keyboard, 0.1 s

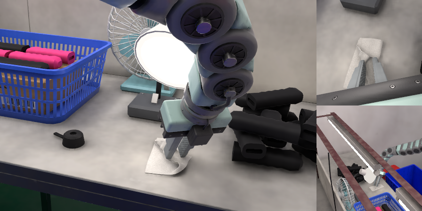R 56 336 573, -16 85 50, 95 0 31, 19. Camera 355, 2 39 92, 100 -6 0

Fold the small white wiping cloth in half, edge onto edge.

> x3
